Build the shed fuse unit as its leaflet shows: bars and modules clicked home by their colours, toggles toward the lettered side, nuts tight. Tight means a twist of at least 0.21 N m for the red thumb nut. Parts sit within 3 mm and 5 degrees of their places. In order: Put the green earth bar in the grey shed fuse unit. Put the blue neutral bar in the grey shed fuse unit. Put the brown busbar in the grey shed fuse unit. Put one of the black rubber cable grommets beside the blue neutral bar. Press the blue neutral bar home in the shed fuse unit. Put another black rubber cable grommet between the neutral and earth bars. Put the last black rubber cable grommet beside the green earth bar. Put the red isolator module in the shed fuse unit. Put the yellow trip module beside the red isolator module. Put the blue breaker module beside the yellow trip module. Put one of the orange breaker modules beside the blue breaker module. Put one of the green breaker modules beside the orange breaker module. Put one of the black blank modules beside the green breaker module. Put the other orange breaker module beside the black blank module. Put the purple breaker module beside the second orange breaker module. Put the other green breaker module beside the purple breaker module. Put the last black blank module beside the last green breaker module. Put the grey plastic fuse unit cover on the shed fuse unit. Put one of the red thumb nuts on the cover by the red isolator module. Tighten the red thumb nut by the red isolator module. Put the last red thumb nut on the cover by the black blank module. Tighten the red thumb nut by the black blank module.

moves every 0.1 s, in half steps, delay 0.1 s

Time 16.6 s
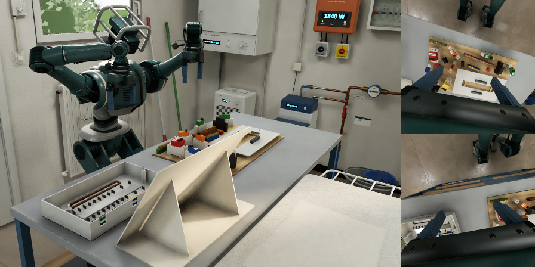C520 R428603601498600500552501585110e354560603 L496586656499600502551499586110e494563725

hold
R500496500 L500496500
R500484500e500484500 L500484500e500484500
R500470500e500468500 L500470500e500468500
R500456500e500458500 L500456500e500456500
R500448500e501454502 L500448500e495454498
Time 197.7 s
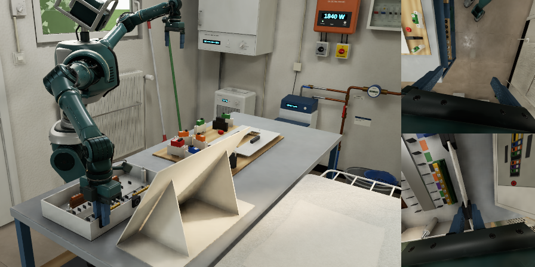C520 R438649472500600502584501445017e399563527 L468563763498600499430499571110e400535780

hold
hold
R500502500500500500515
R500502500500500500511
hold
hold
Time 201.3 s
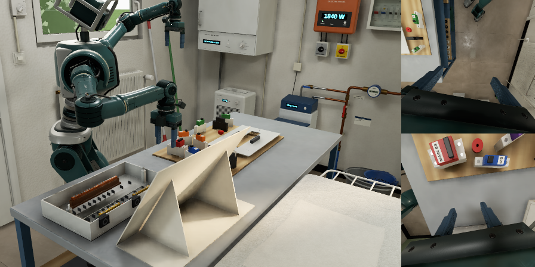C520 R473634587499600502589501454061e422593535 L468563763498600499430499572110e400535780

R533504605500496500500e592540562
R528512592e576516555
R523516577500498500503e560504546
R516510554e540498532
R510504533e524496519
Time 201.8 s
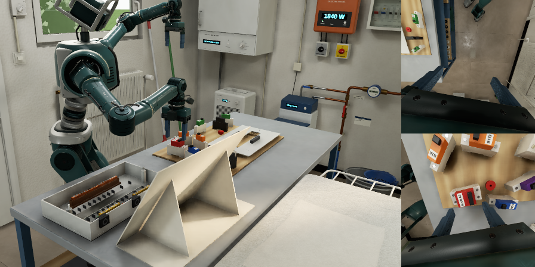C520 R480636610499600501590501456064e441599549 L468563763498600499430499572110e400535780

hold
R500500504
hold
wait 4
R502504499500498500497
R502510499500498500506
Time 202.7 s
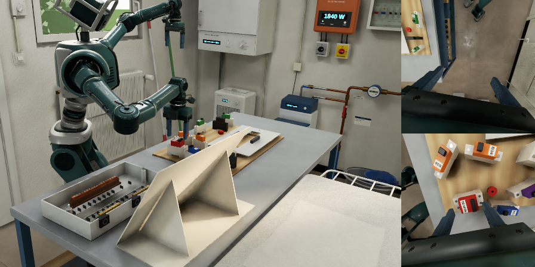C520 R480636611499600502590501456064e442599550 L468563763498600499430499571110e400535780

R502520499
R502528499
R500532500
R500530500
R500522500
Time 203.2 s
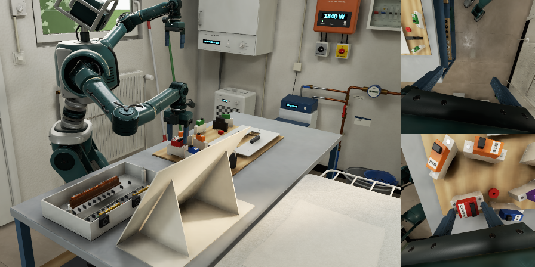C520 R481643611499600502590501457060e441600550 L468563763498600499430499572110e400535780

R500514500
hold
hold
R500502500500500500472
hold
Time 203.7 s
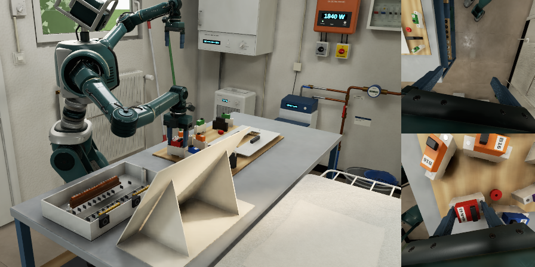C520 R481645611499600502590501457058e441601550 L468563763498600499430499572110e400535780

hold
hold
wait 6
R500494500
R500482500
R503460501
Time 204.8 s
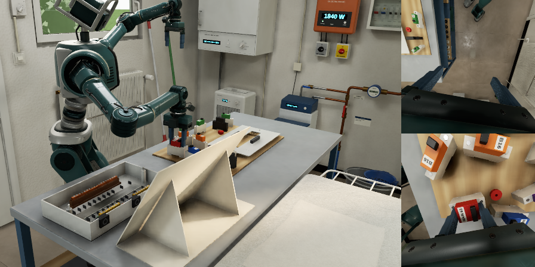C520 R480644611499600502590501457045e441601550 L468563763498600499430499571110e400535780

R501442502
R500430500e516464498
R499426498e517448494
R497438493500506500500e509448490
R494454489500514500500e499456485
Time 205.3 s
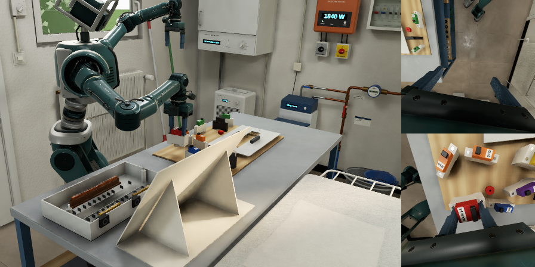C520 R481629611499600502590501457045e444591549 L468563763498600499430499571110e400535780

R491474482500524500500e488466481
R491488476500532500500e481478477
R487496471500536500500
R486498469500536500500
R485498467500538500500
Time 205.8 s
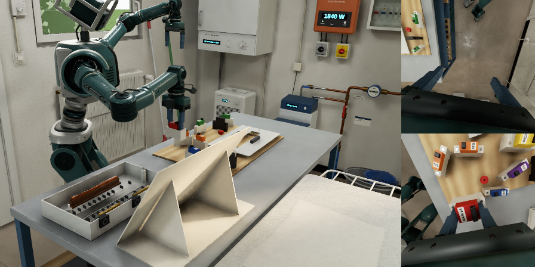C520 R478624606500600502576501435045e439586543 L468563763498600499430499571110e400535780

R485498467500538500500
R485498467500540500500
R486498469500538500500
R486498469500538500500
R486498469498538501500
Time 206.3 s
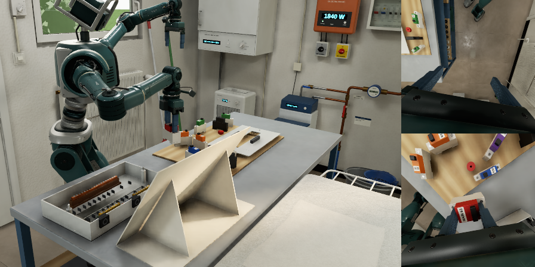C520 R474624598501600502550501413045e431583537 L468563763498600499430499571110e400535780

R485498467499540503500
R486500469500538500500
R485500467500538500500
R485498467500538500500
R485498467500540500500
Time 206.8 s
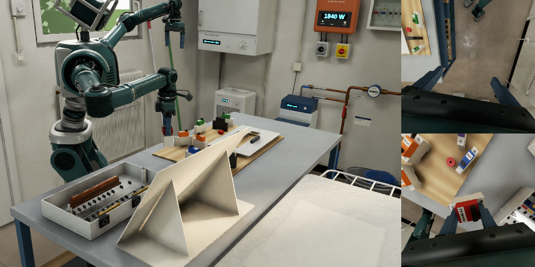C520 R471624590500600501517501401045e422578532 L468563763498600499430499571110e400535780

R486498469500540500500
R486498469500538500500
R486498469500538500500
R486500469498538501500
R486500469500538500500
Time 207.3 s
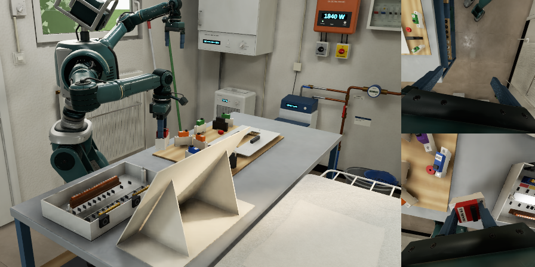C520 R468624582501600501481501402045e413573529 L468563763498600499430499571110e400535780

R486500469500538500500
R485498467500538500500
R485498467498540501500
R488498468500540500500
R486498469500538500500
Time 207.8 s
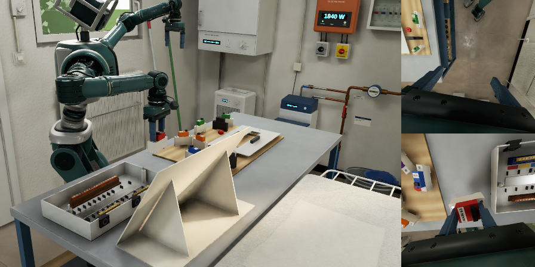C520 R465624573501600500448501415045e403567527 L468563763498600499430499571110e400535780

R486498469500538500500
R484498468498538501500
R485500467500538500500e466486500
R485500467500538500500
R486498469500540500500
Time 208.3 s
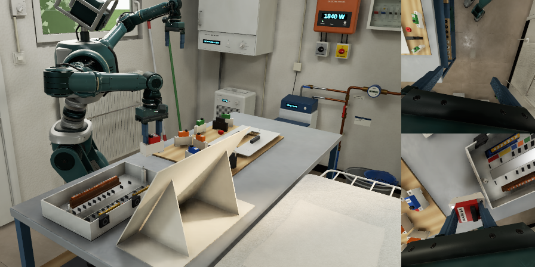C520 R462624565501600500422501437045e395563527 L468563763498600499430499571110e400536780

R486498469498540501500
R484498470500538500500
R485498467500538500500
R485498467500538500500
R486500469500538500500
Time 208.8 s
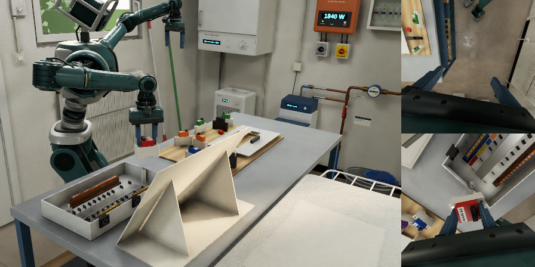C520 R458624556501600499405501469045e387558528 L468563763498600499430499572110e400535780

R486498469500538500500
R486498469498538501500
R486498469498538501500e478494504
R486498469500538500500
R486498469500540500500
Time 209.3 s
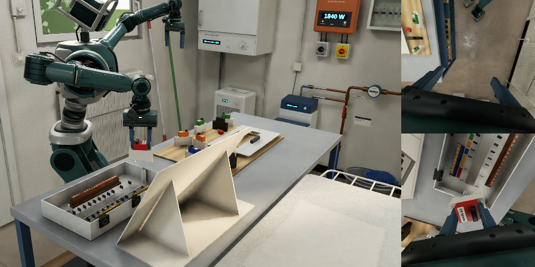C520 R455624547501600499400501503045e381555530 L468563763498600499430499571110e400536780

R485500467500540500500
R485506467500538500500
R486516469500538500500
R486530469498538501500
R488544473498534501500
